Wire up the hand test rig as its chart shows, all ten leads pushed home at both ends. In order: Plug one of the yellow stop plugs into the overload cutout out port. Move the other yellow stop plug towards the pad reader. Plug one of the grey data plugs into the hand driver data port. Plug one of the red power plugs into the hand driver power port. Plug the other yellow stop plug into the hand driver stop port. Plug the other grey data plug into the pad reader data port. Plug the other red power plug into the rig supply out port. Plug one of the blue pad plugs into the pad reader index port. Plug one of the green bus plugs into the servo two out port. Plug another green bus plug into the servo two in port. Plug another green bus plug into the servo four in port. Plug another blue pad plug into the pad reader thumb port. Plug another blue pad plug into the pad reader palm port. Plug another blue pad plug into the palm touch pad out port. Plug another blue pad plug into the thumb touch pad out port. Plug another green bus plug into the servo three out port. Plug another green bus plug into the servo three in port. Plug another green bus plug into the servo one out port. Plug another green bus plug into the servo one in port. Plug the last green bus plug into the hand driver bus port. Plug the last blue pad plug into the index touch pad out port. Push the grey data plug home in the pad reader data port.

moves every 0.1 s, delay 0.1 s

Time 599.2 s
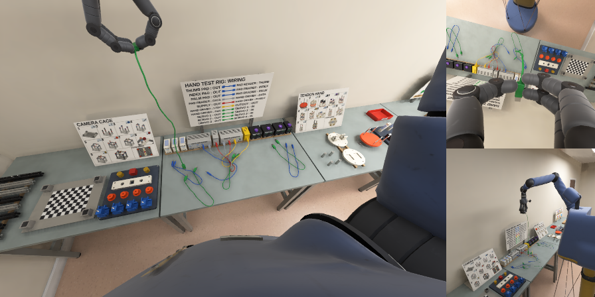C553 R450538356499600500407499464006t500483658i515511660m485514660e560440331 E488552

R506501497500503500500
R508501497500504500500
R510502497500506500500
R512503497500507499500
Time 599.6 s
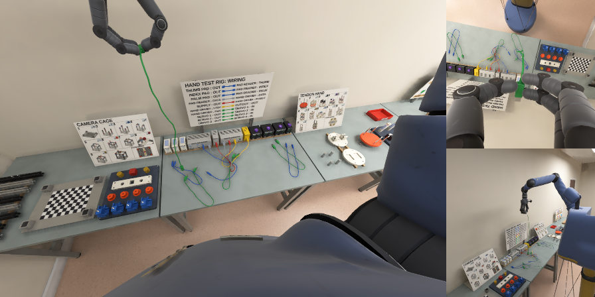C553 R453539355499600500405499469006t500483658i515511660m485514660e563441332 E488552

R513504497500508499500e512502502
R515505496500509500500
R517505495500510500500
R519506495500511499500
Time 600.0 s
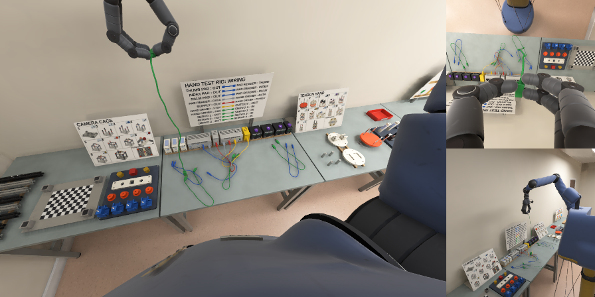C553 R460541355499600500402500482006t500483658i515511660m485514660e570443333 E488552

R520507495500512499500
R520506495500512500500
R520505496500511500500e522505501
R521505496500511500500e521498493
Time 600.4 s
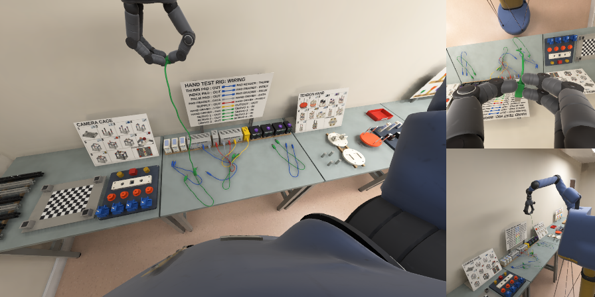C553 R469544353499600500400499500006t500483658i515511660m485514660e578446336 E488552

R521505494500512499500e520495488
R521506494500512499500
R521506495500512500500e523505499
R521506496500511500500
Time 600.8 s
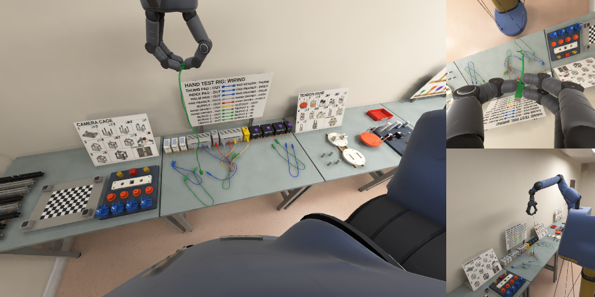C553 R479547352500600501402500518006t500483658i515511660m485514660e587445333 E488552

R522506496500511500500
R521507496499512500500
R520507495499512499500
R520507495500511499500e520507498
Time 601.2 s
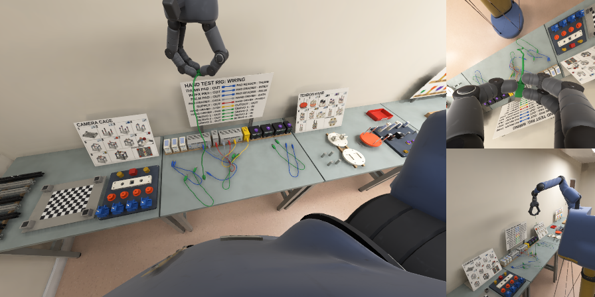C553 R489551351500600500407500535006t500483658i515511660m485514660e597448333 E488552

R520507494500510499500
R520508495500510500500
R519509496500510500500
R519510497500509499500
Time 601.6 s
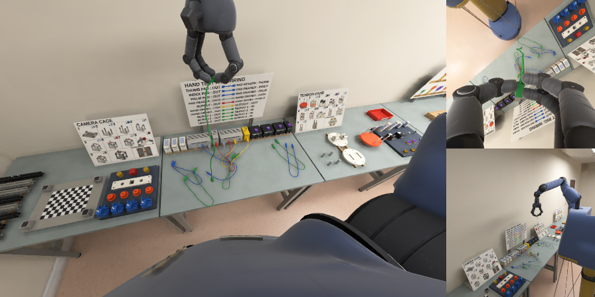C553 R499555350500600500413500550006t500483658i515511660m485514660e606452332 E488552

R519510497500508499500e520509498
R519510496500508500500
R519510496500509500500
R519511496500508499500
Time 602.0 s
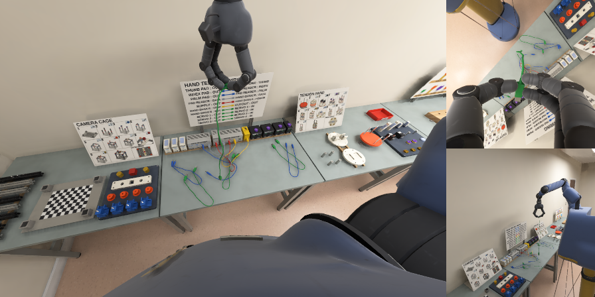C553 R509560349500600500422500562006t500483658i515511660m485514660e617457332 E488552

R518511497500508499500
R518510497500508500500e522511497
R519510496500508500500
R520509495500508500500
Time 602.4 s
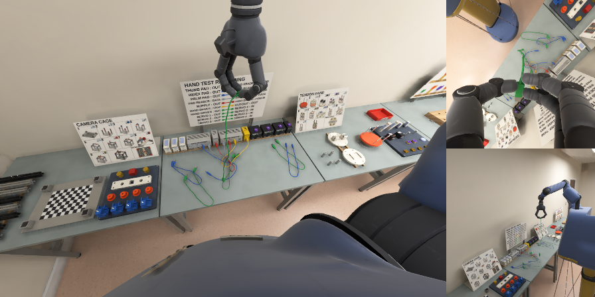C553 R516565348500600500429500570006t500483658i515511660m485514660e623460331 E488552

R519509496501509500500
R519510496501508499500
R518511495500508499500e520511495
R517510496500508500500
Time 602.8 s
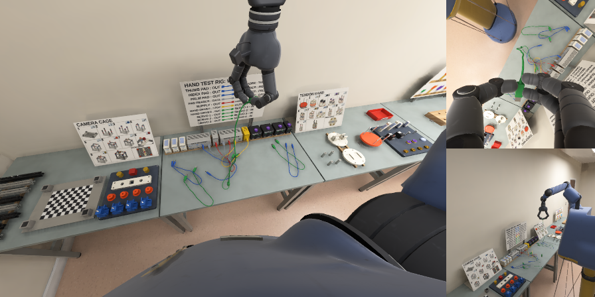C553 R525570347500600501439500579006t500483658i515511660m485514660e631466330 E488552

R518509497500507500500
R518510500500506499500
R518511501500505499500
R517512503500504500500
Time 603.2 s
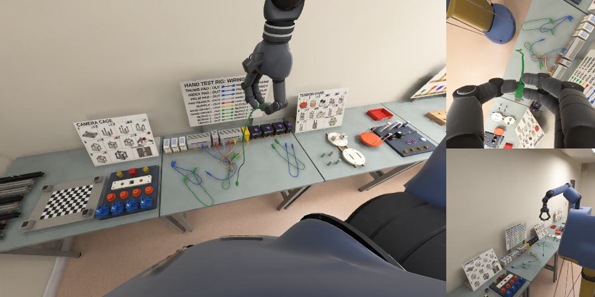C553 R534575347500600500447500585006t500484658i515511660m485514660e639471328 E488552

R517512504500504500500e519514495
R517512504500503499500e515506490
R516511504501503499500e514502487
R516510504501503500500
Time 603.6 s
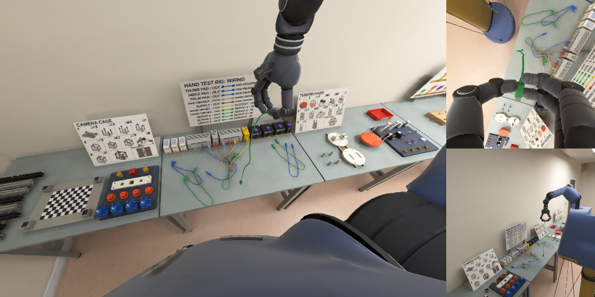C553 R542581349500600500452500588006t500484658i515511660m485514660e645475326 E488552

R517509505500502500500e518514493
R518510506500502499500
R518509507
R517508508501501500500
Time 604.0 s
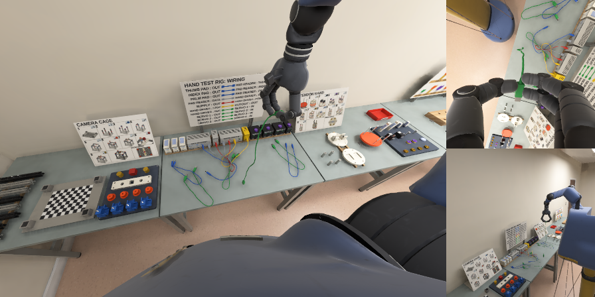C553 R550586353500600500455500589006t500484658i515511660m485514660e651479323 E488552

R517507508
R518506508e516515493
R518505508
R518505508500501499500
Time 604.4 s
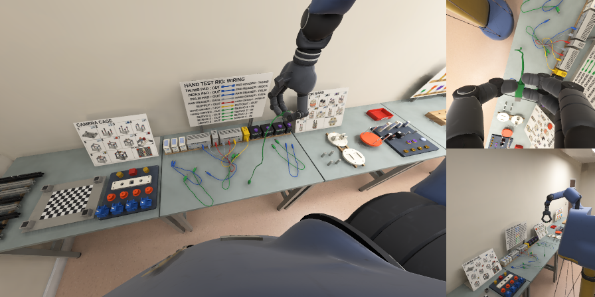C553 R558590357500600500456500590006t500484658i515511660m485514660e658486321 E488552

R518505509
R518506510e514515492
R518507509
R517508507501499499500
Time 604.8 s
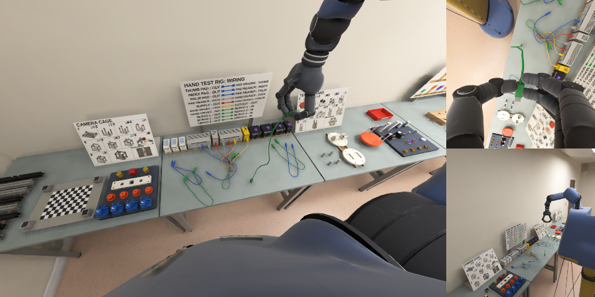C553 R568593362500600499456500590006t500484658i515511660m485514660e665493317 E488552

R516511506
R514513505501498500500
R513514505501497500500e512516495
R512515504500497499500
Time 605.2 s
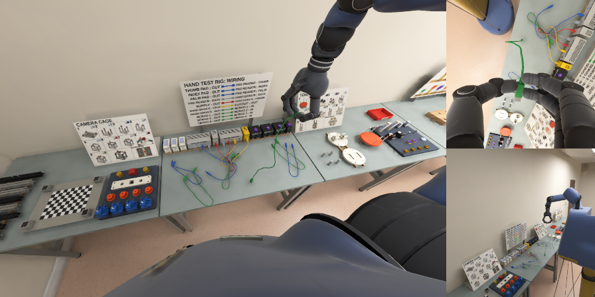C553 R574599365499600500454500589006t500484658i515511660m485514660e668499316 E488552

R510514503500497499500
R508513503501497500500
R508511503501498500500
R507509502500498499500
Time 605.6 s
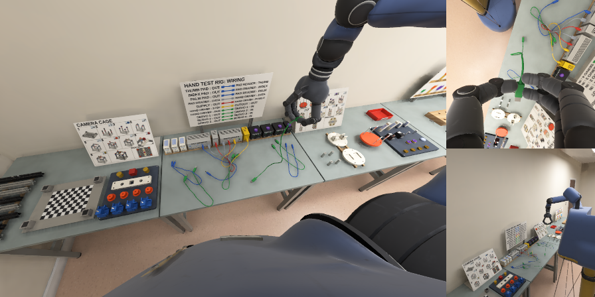C553 R579606368500600500450500587006t500484658i515511660m485514660e671504315 E488552

R506508501
R504506500501499500500
R503504499501499500500
R502502499
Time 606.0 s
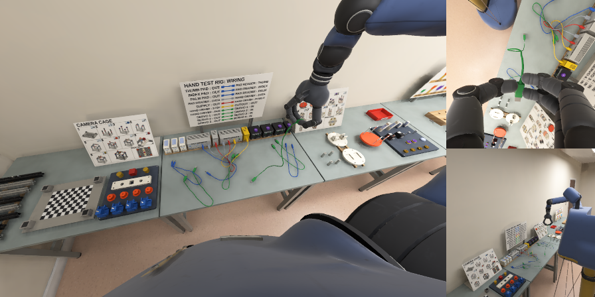C553 R582610369500600500448500585006t500484658i515511660m485514660e673508315 E488552

R500500500
R499499500
hold
hold
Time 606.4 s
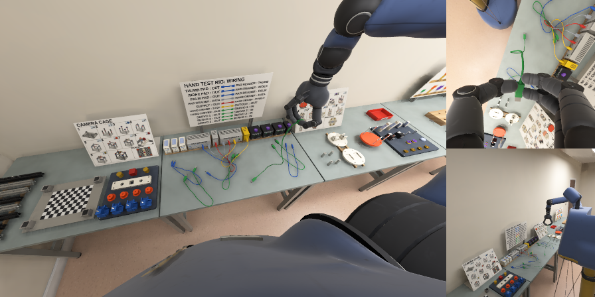C553 R582611369500600500448500585006t500484658i515511660m485514660e673508315 E488552

hold
R499500499500499500500
R500503499500498500500
R502508500500497500500e504507497
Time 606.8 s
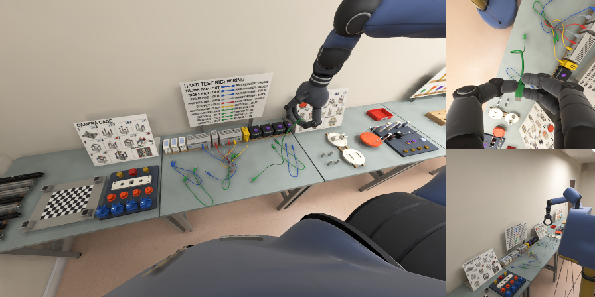C553 R582611369500600500447500585006t500484658i515511660m485514660e673509315 E488552

R503513501500495500500
R504517502501493500500
R506521503501492500500
R508525503500491500500e507516499
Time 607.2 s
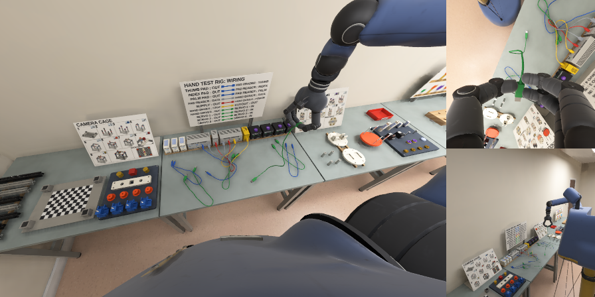C553 R585618370500600501440500580006t500484658i515511660m485514660e674511315 E488552

R508527503500491500500
R507527503501490500500
R508527504501490500500
R508526504501490501500e508524498
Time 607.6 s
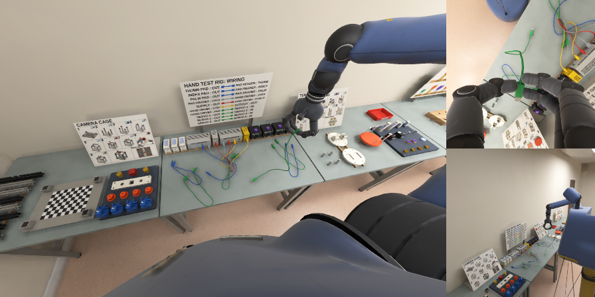C553 R588631373500600500429500570006t500484658i515511660m485514660e675517316 E488552

R507526503500490500500e507525499
R505526505500490500500
R502525509501489500500e502522504
R499522511501488500500
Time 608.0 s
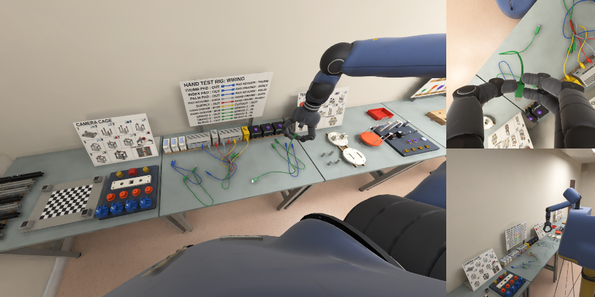C553 R591642376500600500419500558006t500484658i515511660m485514660e676524318 E488552

R498523513501488500500e498517510
R497523515501487500500e497518512
R497524515501487500500
R496523515501487500500e495516512
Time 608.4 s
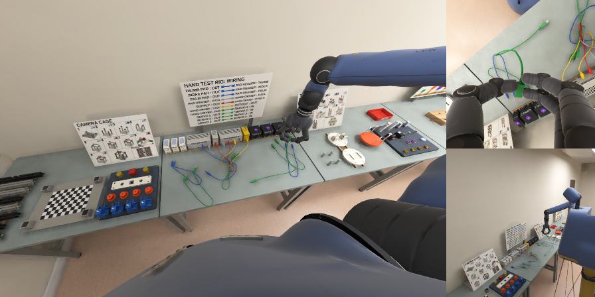C553 R591654382500600500409500541006t500484658i515511660m485514660e674532324 E488552

R496523515501487500500
R496523515501488500500
R495522516501488500500e493515513
R495521516501487501500e494520511
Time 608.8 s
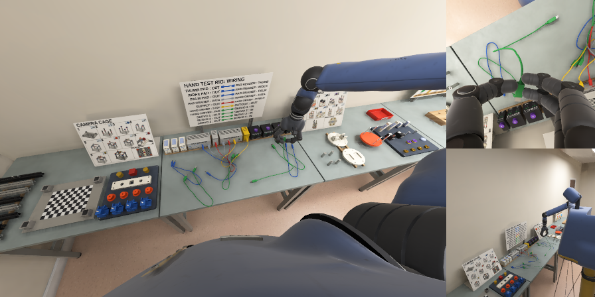C553 R589665390500600500403500523006t500484658i515511660m485514660e670536331 E488552

R496522515501487501500
R496522515501488500500
R495522515501489500500e492519512
R493522515501490501500
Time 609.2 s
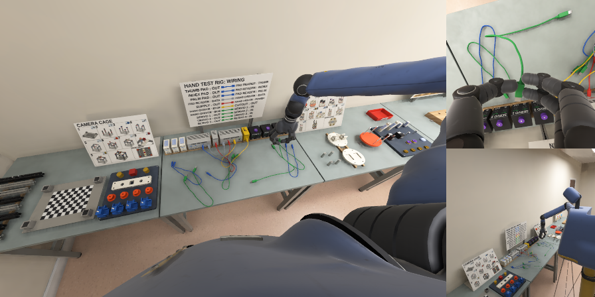C553 R588676397500600500400500504006t500484658i515511660m485514660e666543338 E488552

R491522515501491501500
R489520516501492501500
R488520516501493501500
R488521516501494501500
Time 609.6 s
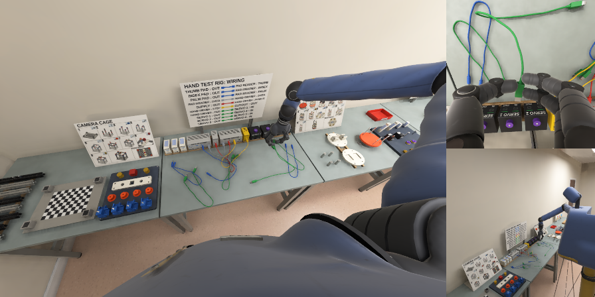C553 R584687405499600499401499490006t500484658i515511660m485514660e660549344 E488552

R488520516501493501500
R489520517501493501500
R489520518501493501500e481509517
R488520516501493501500
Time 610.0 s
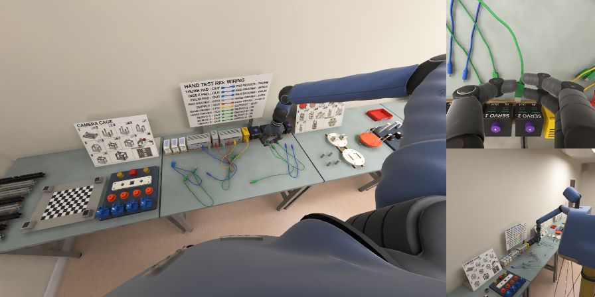C553 R579699413497600499402497478006t500484658i515511660m485514660e650555354 E488552

R487519515501493501500
R489520515501494501500
R490519517501495501500
R493516518
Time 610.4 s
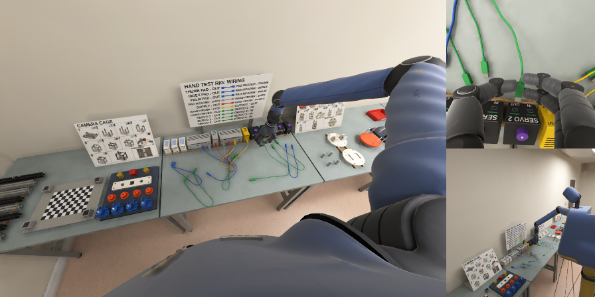C553 R574709421496600499405496469006t500484658i515511660m485514660e642560360 E488552

R494512519501499500500
R496507516e484506511
R496502513
R497499509
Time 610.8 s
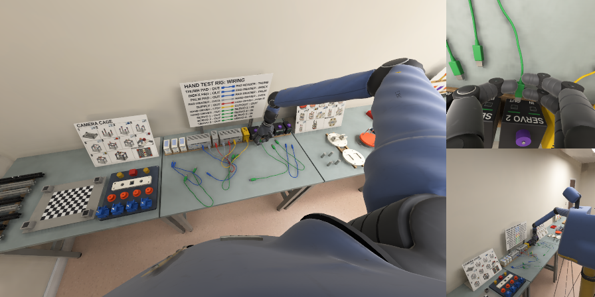C553 R572712428496600499405496468006t500484658i515511660m485514660e637562363 E488552

R498499504
hold
R499498500
hold
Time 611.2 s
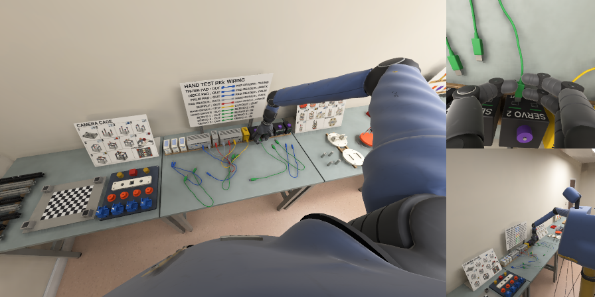C553 R572713430496600499405496468006t500484658i515511660m485514660e635562365 E488552

R499498499
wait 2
R500498499
R501498500
R502497500
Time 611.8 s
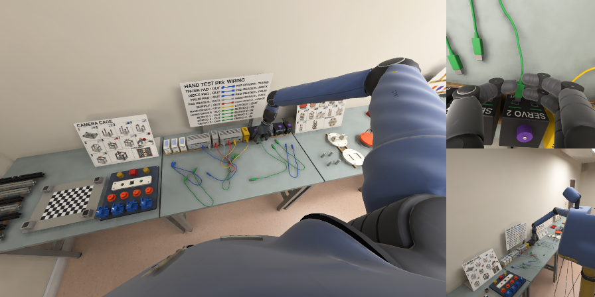C553 R572712430496600500405496468006t500484658i515511660m485514660e635562365 E488552

R502497500
R501497500
R500498500
R499498500
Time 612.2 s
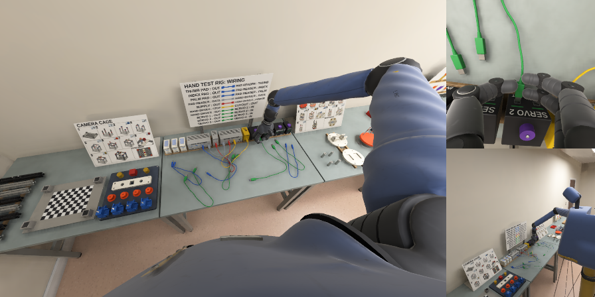C553 R573712431496600500405496468006t500484658i515511660m485514660e635562364 E488552

R499498500
R499498500
R499498500
R499498501
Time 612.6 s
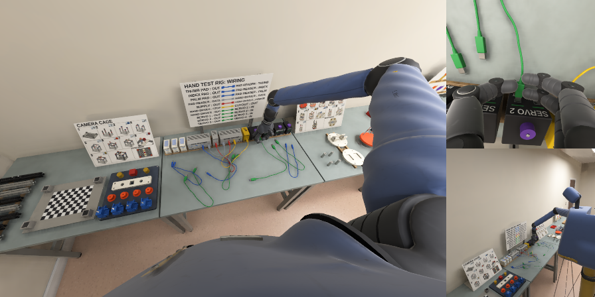C553 R573712431496600500405496468006t500484658i515511660m485514660e635562365 E488552

hold
R499499500
hold
R499498499
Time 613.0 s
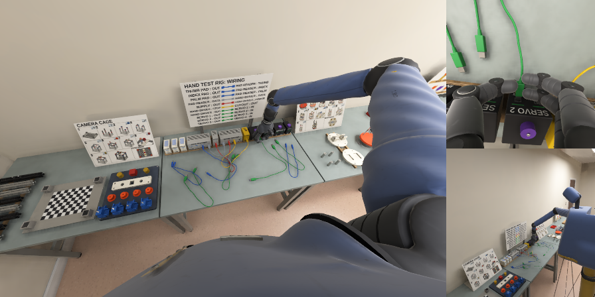C553 R573712432496600500405496468006t500484658i515510660m485514660e635562365 E488552

hold
R500499499
hold
hold
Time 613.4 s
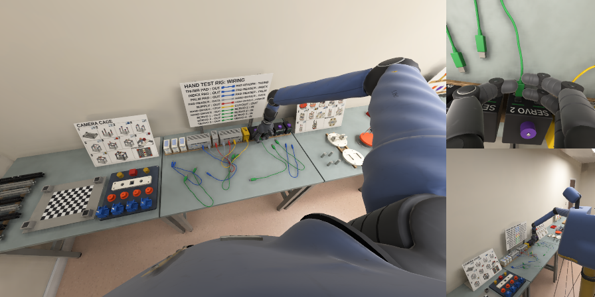C553 R573712432496600500405496468006t500484658i515510660m485514660e635562365 E488552

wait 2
R499498498
R499498497
R499499497503502500500
R498499498505503501500
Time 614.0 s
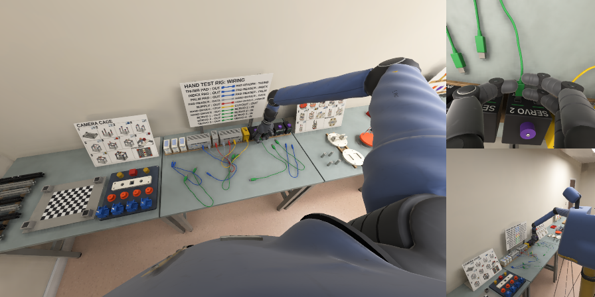C553 R573712431496600500405496469006t500484658i515510660m485514660e635562365 E488552

R499499497505504502500
R499498497505504502500
R499498498504502501500
hold
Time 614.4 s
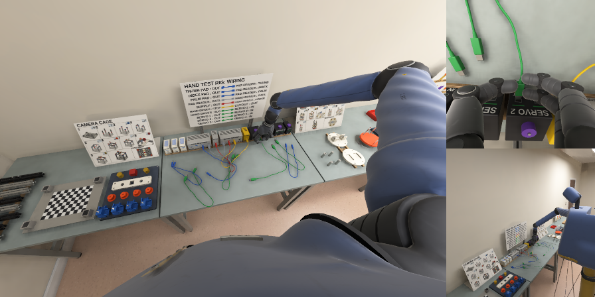C553 R572712431494599508404496474006t500484658i515510660m485514660e640563361 E488552

R499498500
hold
hold
hold
hold
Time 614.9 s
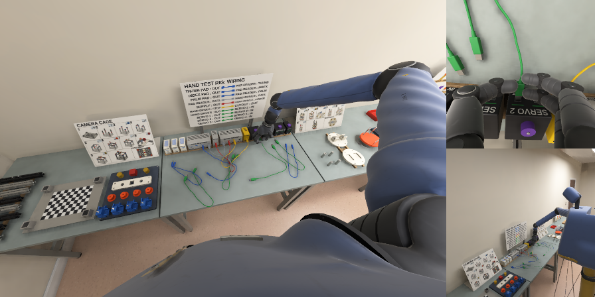C553 R572712431494599509404496474006t500484658i515510660m485514660e641563361 E488552

R500498499500500502500
R501497499499500504500
R501497499499500505500
R501498499499500505500
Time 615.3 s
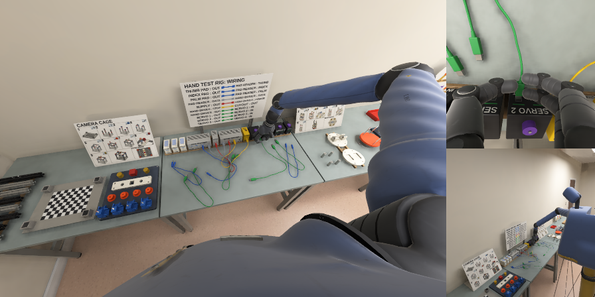C553 R572712431489599508404491474006t500484658i515510660m485514660e643563359 E488552

hold
hold
hold
hold
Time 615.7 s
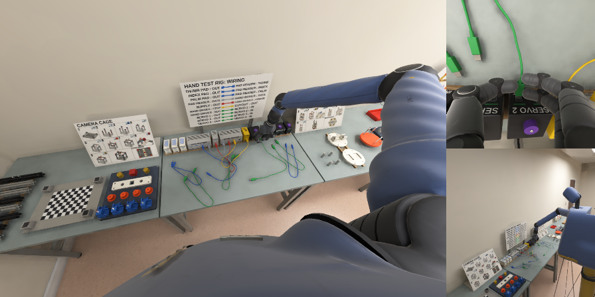C553 R573712431486599507404489474006t500484658i515510660m485514660e644564358 E488552

hold
R499498498
R498498498
R498498499
hold
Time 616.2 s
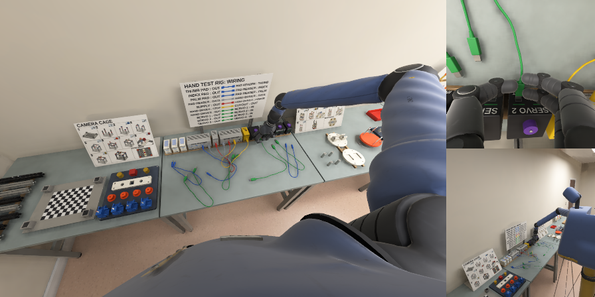C553 R572712431486599507404489474006t500484658i515510660m485514660e644564358 E488552

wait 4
R499497499
hold
R499498499
hold
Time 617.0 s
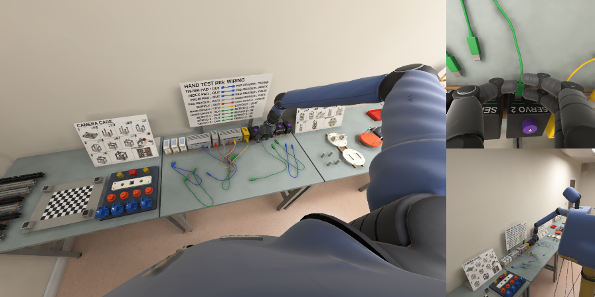C553 R572712431486599507404489474006t500484658i515510660m485514660e644564358 E488552

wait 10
R499499499
R499499500
R499498500
R499498500
R499498500
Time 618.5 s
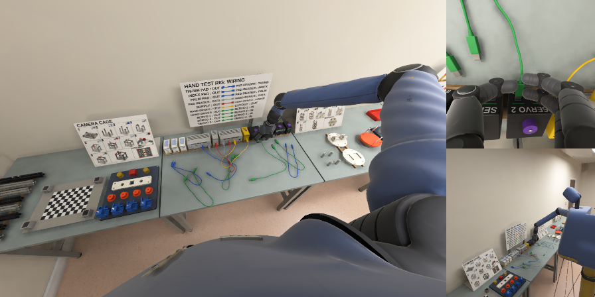C553 R572712432486599507404489474006t500484658i515510660m485514660e644564358 E488552

hold
hold
R499499500
R498499501
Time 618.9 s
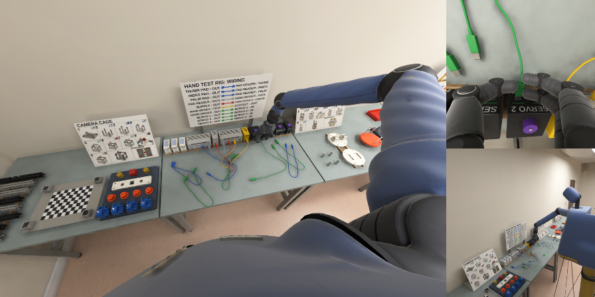C553 R572712432486599507404489474006t500484658i515510660m485514660e644564359 E488552

R498499501
R499498501
R499498501
R499498502
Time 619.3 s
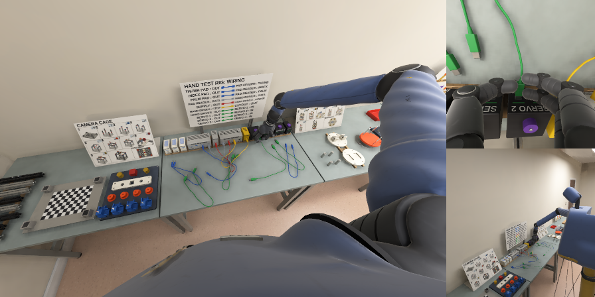C553 R572712433486599507404489474006t500484658i515510660m485514660e643564359 E488552

R498498502
R499498499
hold
hold
